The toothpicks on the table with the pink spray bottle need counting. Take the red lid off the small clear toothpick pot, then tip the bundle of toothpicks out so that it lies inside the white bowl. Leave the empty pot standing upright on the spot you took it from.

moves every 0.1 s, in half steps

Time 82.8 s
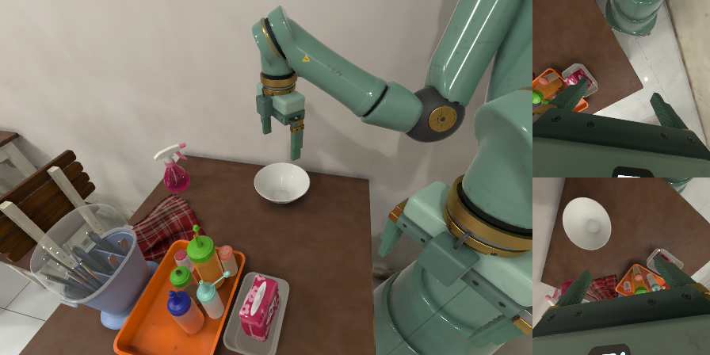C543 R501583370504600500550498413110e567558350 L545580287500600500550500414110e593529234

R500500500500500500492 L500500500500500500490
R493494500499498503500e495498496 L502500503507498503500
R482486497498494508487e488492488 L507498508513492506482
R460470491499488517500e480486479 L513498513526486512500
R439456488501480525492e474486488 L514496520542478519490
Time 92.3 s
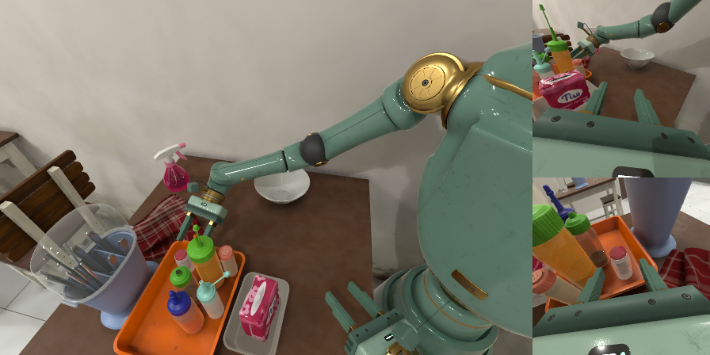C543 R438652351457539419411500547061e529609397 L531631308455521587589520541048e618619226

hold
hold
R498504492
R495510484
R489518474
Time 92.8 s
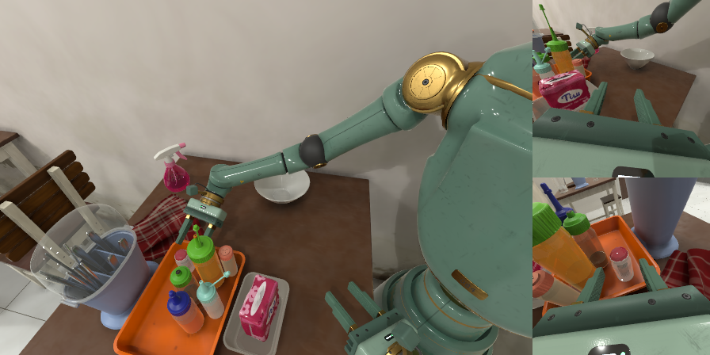C543 R438653349457539419411500546061e529609395 L531631308455521587589520541048e618619226

R485526467500502500500
R482528462
R483528464
R488522472
R493514481
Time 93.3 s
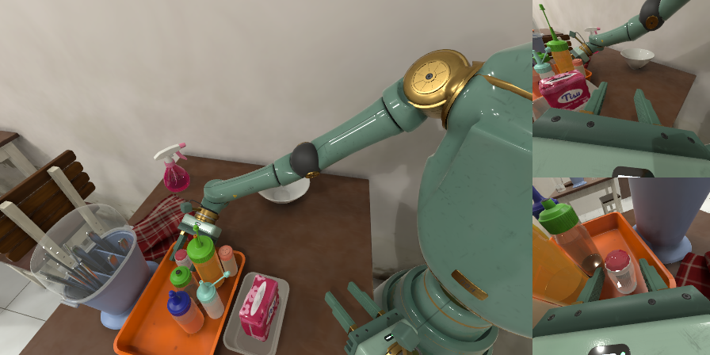C543 R434660341457539419412500547061e521606383 L531631308455521587589520541048e618619226

R495506491
hold
hold
R500498500502500499460
R500498500502500499460
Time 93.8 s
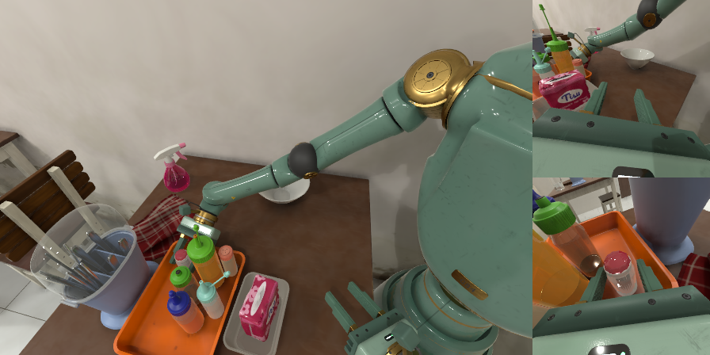C543 R433661339457540419412500547040e520605381 L531631308455521587589520541048e618619226

R501498502500500500460
R501500502500500500490
R500496500500500500490
R501486502500500500490
R502470503
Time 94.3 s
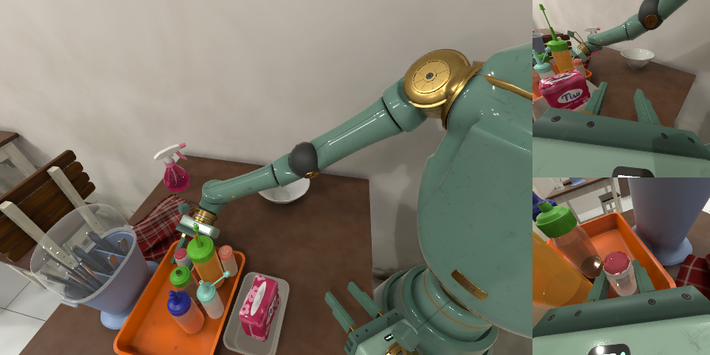C543 R433660339457540419412500547039e521606382 L531631308455521587589520541048e618619226

R504450507
R507434508
R506440506
R505458504
R503480501498500501500
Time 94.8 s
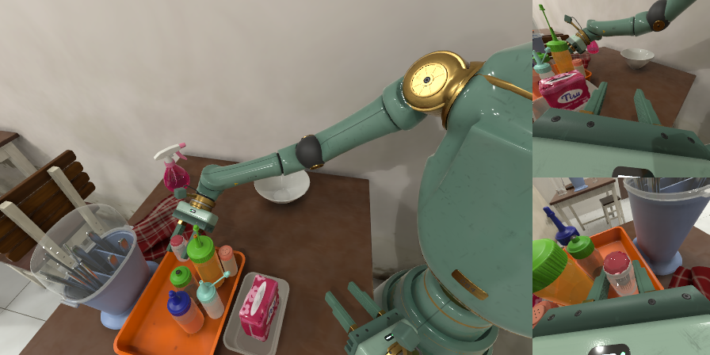C543 R434646341457540419412500547039e526607392 L531631308455521587589520541048e618619227

hold
hold
hold
hold
R514490512496500505500 L495492503498498501500
R533478527491500512500 L488484507
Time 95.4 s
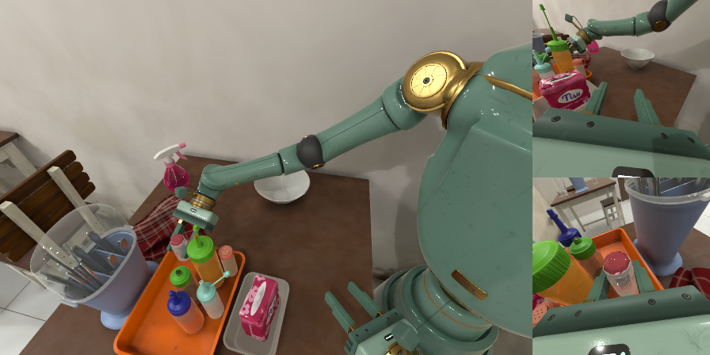C543 R435645342456538419412499547039e527608394 L530630308454521586589520542048e618619226

R558462549484500524500 L480470517499498498500
R579450562477500532500 L471460522498496497500
R592442568473500537500 L462454523496494498500
R599438567475504540500 L454450525496494498500
R604436556479510543500 L445448526498492497500
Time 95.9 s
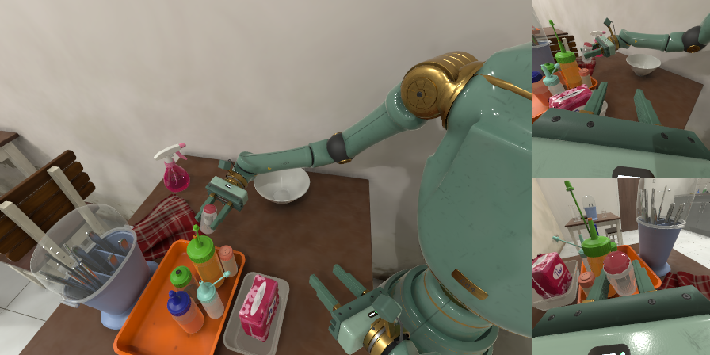C543 R455633357447510416415484551039e554618408 L522620313452524584587519544048e607614227

R607436543485514542500 L436444529496492498500
R600444507496520533500e633532469 L426448528495490496500
R585456475509526523500e621524460 L419454525495488496500
R555474448515524510500e583506483 L430470516495490496500
R531488435519520496500 L445482510495492496500
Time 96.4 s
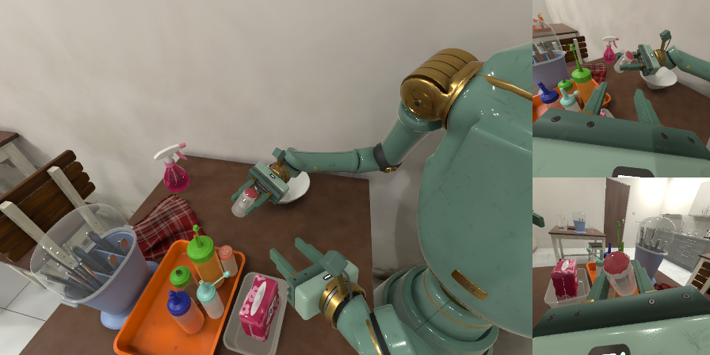C543 R478621357432497427433464565039e586624404 L503608320446529579584518551048e588606235

R519496430518516491500e515496502 L455490506496492498500
R511500421520516486500e510532424 L458494504498492497500
R498508410523518479500e497554355 L461498500499494498500
R486516415522518475500e483544347 L466500497499494498500
R488514433517514478500 L473502498
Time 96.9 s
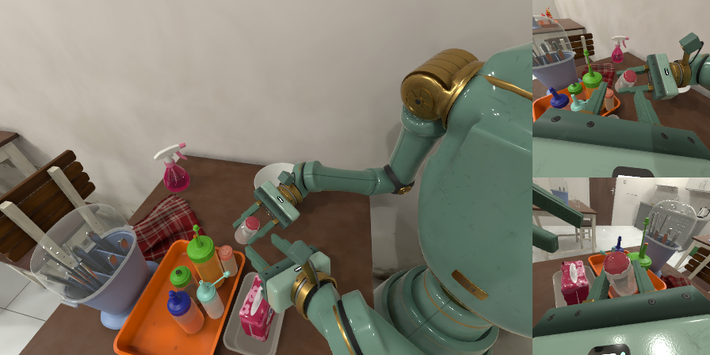C543 R480622335423520440437461567039e587631382 L491607321443531576582517555048e582602240

R494508459511508487500 L486500499497498499500
R498502480505504492500 L496500500
hold
hold
L501500502
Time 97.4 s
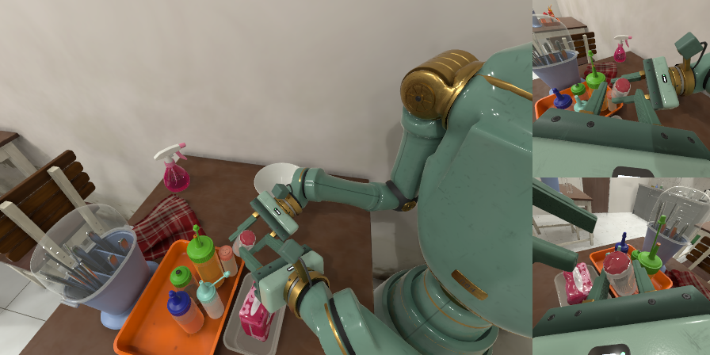C543 R479623330422528444437462568039e585632372 L489607321442533575581517556048e580601241

hold
hold
L498502504
L493504509
L488508519
L482510525
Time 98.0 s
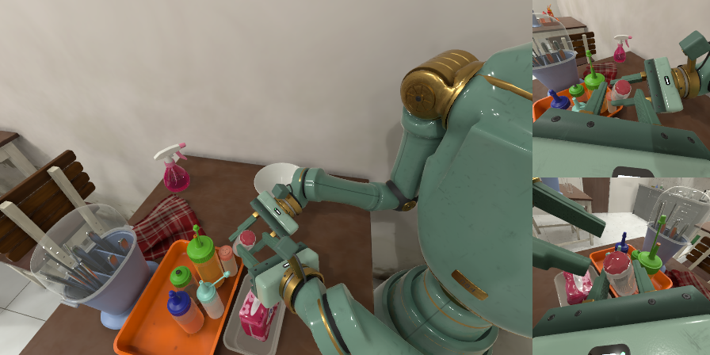C543 R479623330422528444437462568039e585632372 L487608324442533575581517556048e579600244

L480512528502498499500
L480514528
L485512525
L490508518500500500460
L495502508500500500460
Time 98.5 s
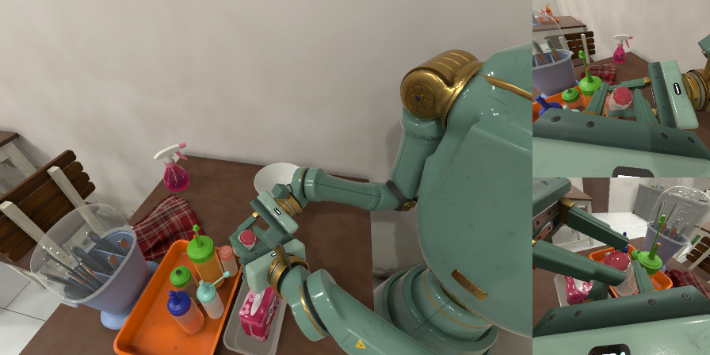C543 R479623330422528444437462568039e585632372 L483611330442532575581516556044e576599252

L498500501500500500460
L496498498500500500490
L499498498500498500490
L499494498499498503490
R505500501501500502500 L502490496
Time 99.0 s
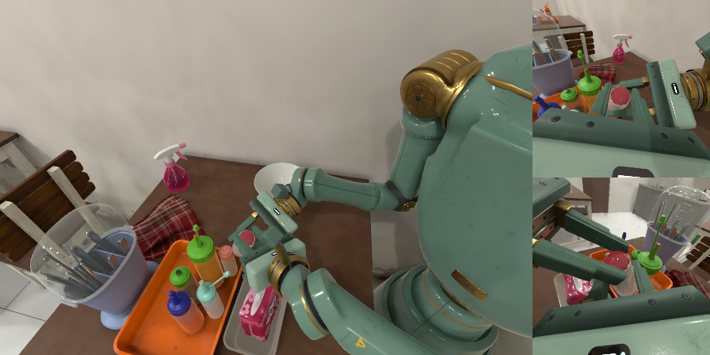C543 R479623330422528444437462568039e584632372 L483611330442532575581516556035e576599252

R505502504503500501500 L507482491
R503502510505502501500 L512478486500500500500
R503508533514510503500 L527488472499502498500
R506518560526518505500 L543504455500502496500
R510526590539526507500 L557520440499504494500
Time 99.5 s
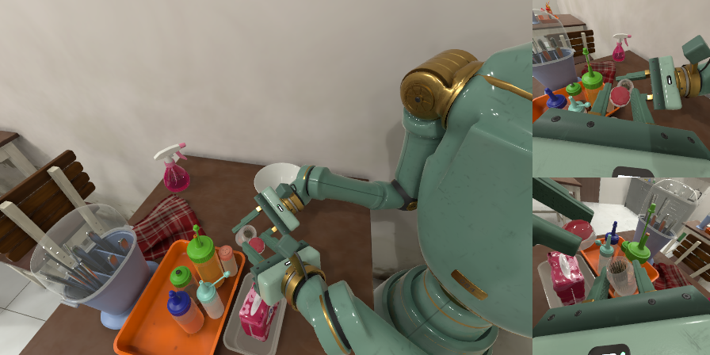C543 R480625339417533455445450567039e588632372 L490609322443534575582515556035e580601244

R511532612548530506500e545492508 L566532432499506494500
R516530623551530504500e544490518 L568538434499506494500
R520526623550528502500e544488515 L564538443498506492500
R527520626552526501500e543488514 L562534448498506492500
R530514624551522500500e540488516 L559532455498504492500
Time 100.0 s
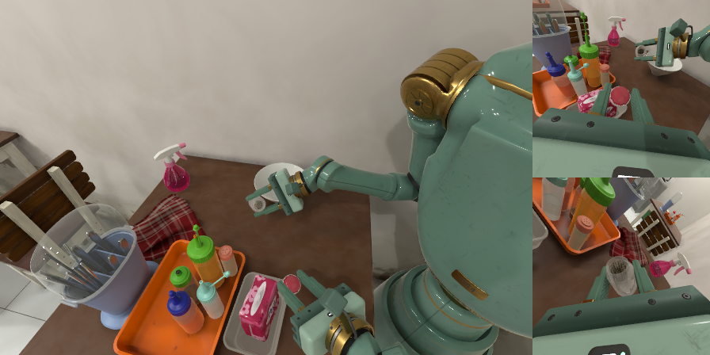C543 R485631371409541494461421548039e600629377 L507619307448539576585511552035e594606228

R533510625550520498500e540486520 L553530461498504492500
R535506624550520498500e538482524 L549526468498506492500
R537504620550518498500 L546526475498506492500
R538500610545514497500 L541522482499504494500
R534500587537512496500 L532516488498502497500
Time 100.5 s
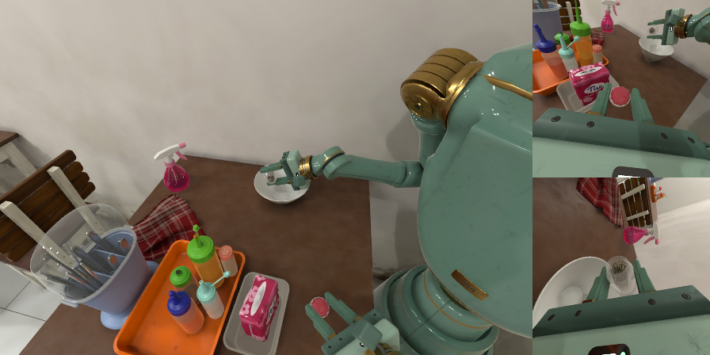C543 R494631401411538525464408515039e610624384 L519625300453543577587506549035e604608220

R523498561526508496500 L522512494498502497500
R511498531513506499500 L511506498
R504498511504502500500
R501500502
hold
hold
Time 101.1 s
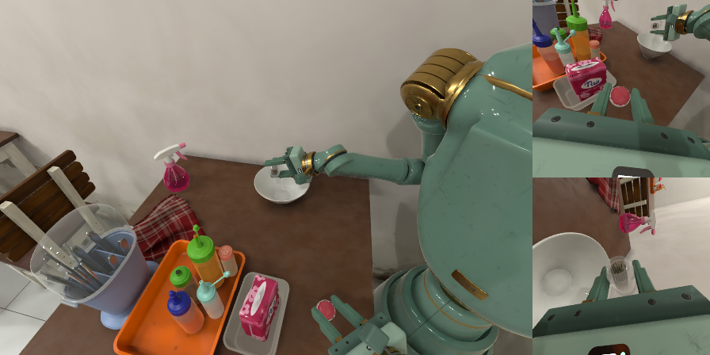C543 R497631406412537531464407508039e613623385 L521626299455544577587506548035e606608218

hold
R502498499509498499500
R503498501518496499500e508496505
R505498501531494498500
R507496503545490497500
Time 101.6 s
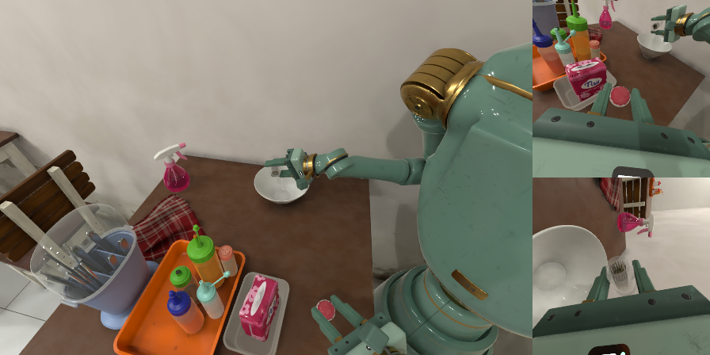C543 R497631406412532534463408491039e614622385 L521626299454544577587506548035e606608218

R508496502554490496500e517492497
R511498503555492495500
R511500503556494492500e514494492
R510502505558496491500e510492508
R510502505556496492500e508494509
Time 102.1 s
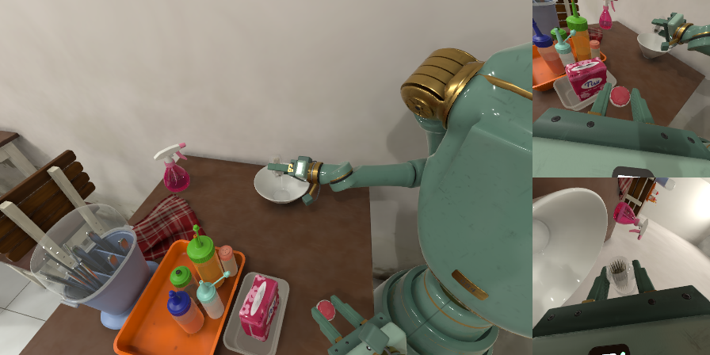C543 R499630406411518541460428444039e617620385 L521626299454544577587506548035e606608218

R511504507555498490500e507496500
R511506507554502489500e503498493
R511508507556504488500e502500496
R512510509554504489500
R512510509549504489500
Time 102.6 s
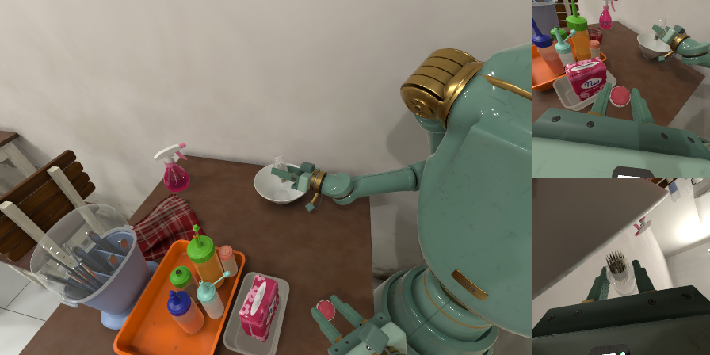C543 R502632407413504548453468418039e618620385 L521626299454544577587506548035e606608218

R509506507537504492500
R508504505525504494500
hold
hold
R500500500500500500500
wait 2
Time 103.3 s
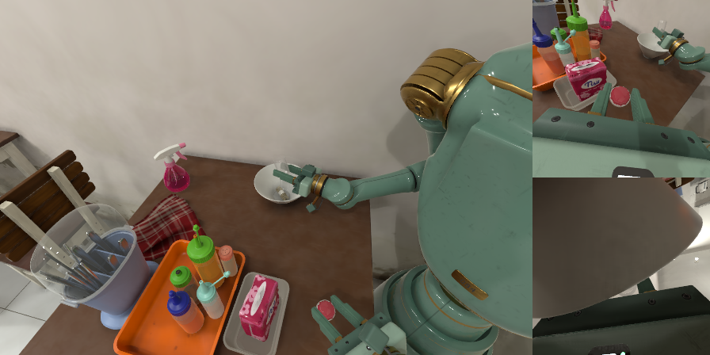C543 R503633407414500550450483415039e618620386 L521626299454544577587506548035e606608218

hold
R495498496489496502500
R488496491476494503500
R479492485458492504500
R472492480443490506500e492504502
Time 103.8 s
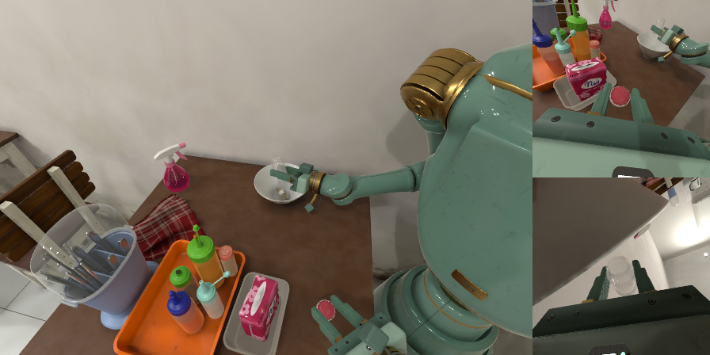C543 R500632406411509545455463419039e618620385 L521626299454544577587506548035e606608218

R467494476431490506500e485504518
R466496474426492505500e476506531
R467498473427496502500e471506536
R468500475427498499500e465508535
R468504475425502496500e458512527
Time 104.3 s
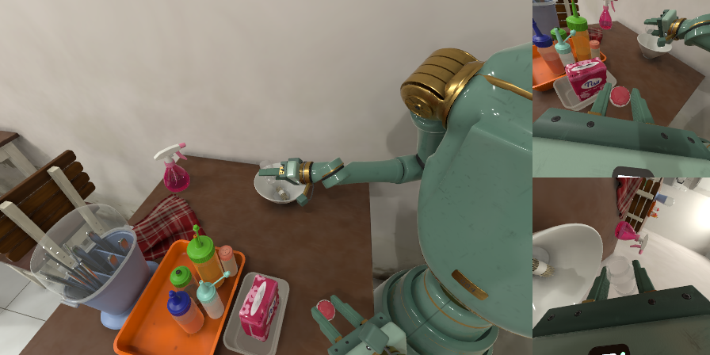C543 R491632401409532528459419459039e611622391 L521626299454544577587506548035e606608218

R468506475426506493500e451514520
R465508470426506489500 L507504503500502500500
R460506461426506486500 L513510511499504498500
R450504444426502486500e422522498 L526520524495510496500
R440502427427496488500e411520500 L535528535491514493500
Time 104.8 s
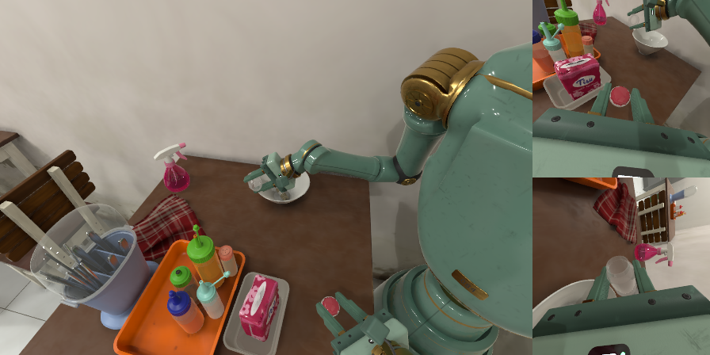C543 R480634390415553503449417520039e594627393 L525629303459547579590505544035e606608219

R428504415428492485500e400516497 L539538546490516492500
R421504407429488482500e394508494 L538544556490518492500
R415508402431486478500e388500493 L535550563489520493500
R411514399434484479500 L530554569487520494500
R409520399437480477500 L522556571490518495500
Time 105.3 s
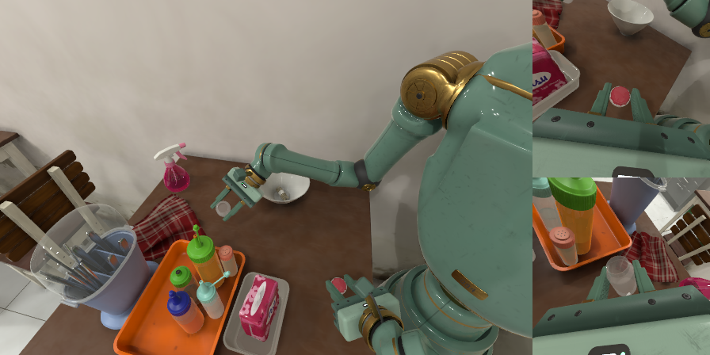C543 R457639366428556458431453555039e566629390 L533642319476557579596502528035e601611227

R410522400440476478500 L514556573490516495500
R415524409444476477500 L506554571490514495500
R421528419451476476500e382454459 L501552567489514497500
R434532432462478479500 L500548554492512498500
R450536444472482484500 L500544542495508499500
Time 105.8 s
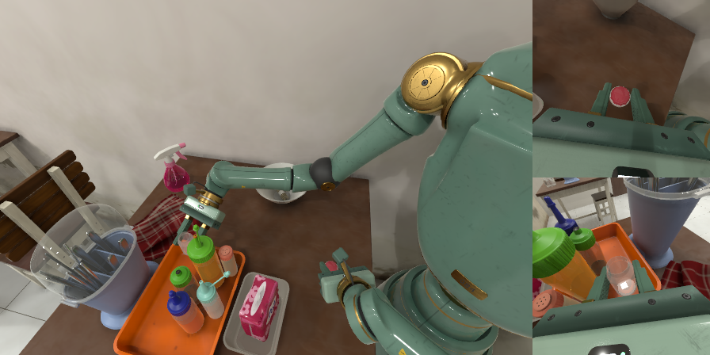C543 R436647344453542422414494550039e535618381 L534657336489563576599500515035e592613244

R472542465483490491500 L499538526
R491548485495496496500 L499530510497500499500
R499552494 L501528502
R498548497 L502526499
R498536497 L502520499
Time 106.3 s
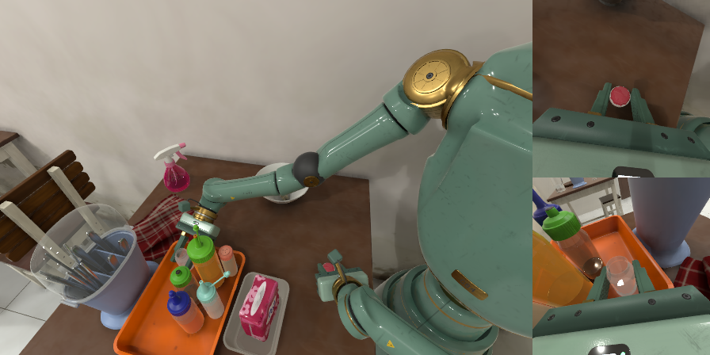C543 R433659340456539419412499547039e523609376 L534665339490565576599500514035e592615250

R499524498500500500523 L499512498500500500517
R502514499 L500506500
R502506499
hold
L502500499
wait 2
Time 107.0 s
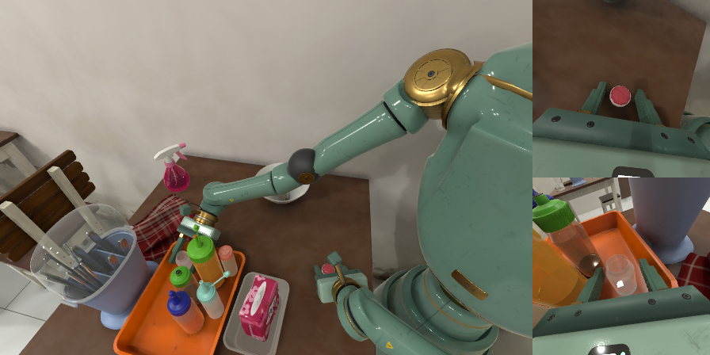C543 R433661339456539419412499547062e519605375 L534666338490565576599500514052e592616251

R503494505 L501490497
R507488512 L502476492
R512480521 L502458485
R518472529 L502444480
R519464535 L504436479
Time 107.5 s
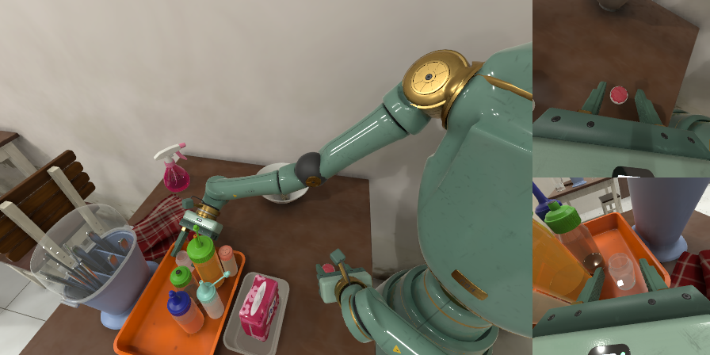C543 R435658344456539419412499547062e525611378 L534658335489565576599500514052e592613245

R520458537498500501500 L505438481
R522444536496498505500 L504448484
R521430534492496510500 L503466489
R518420534489496513500 L500482496
R515420528489496513500 L500494500
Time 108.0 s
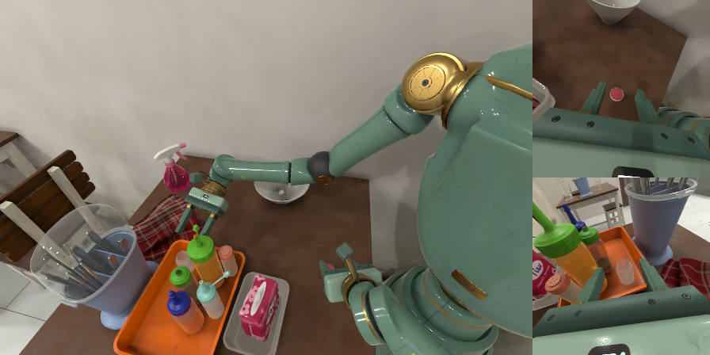C543 R440642353455533417411496546062e534616386 L535647332489565576599500514052e590610239

R511436522493496511500
R507454515493496509500
R502476508
hold
hold
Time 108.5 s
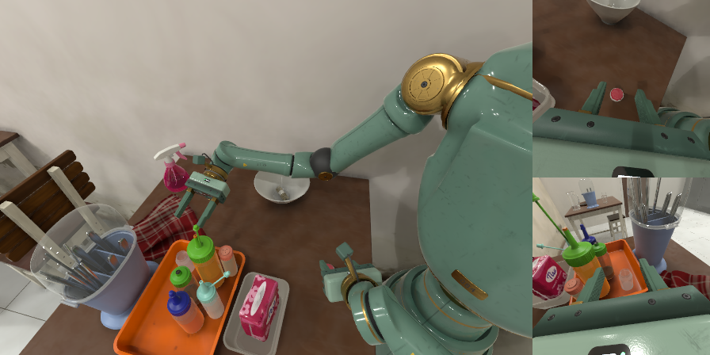C543 R441632357456527415411493544062e535616390 L535647332490565576599500514052e590610239

hold
hold
hold
hold
hold
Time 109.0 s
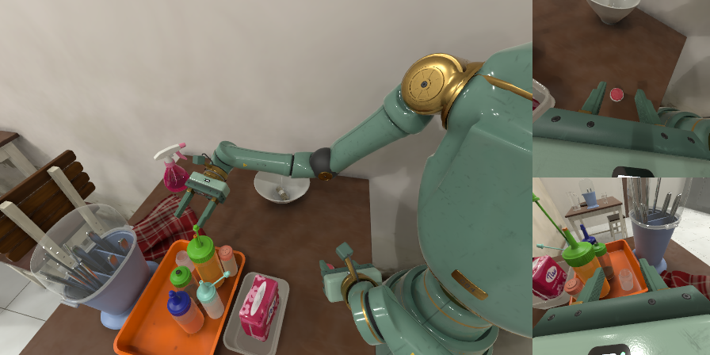C543 R441632356456527414411493544062e535616390 L535647332490565576599500514052e590610239

hold
hold
hold
hold
hold
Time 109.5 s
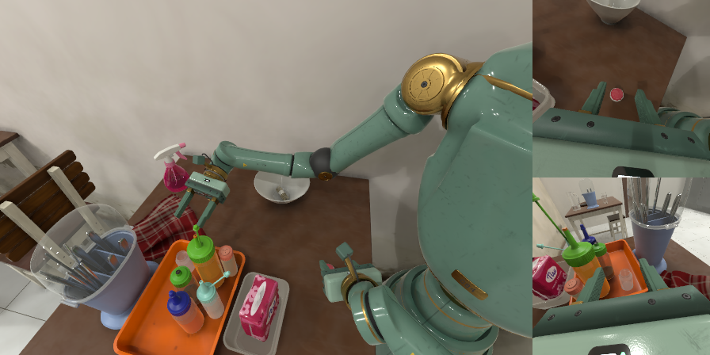C543 R441632356456527414411493544062e535616390 L535647332490565576599500514052e590610239

done
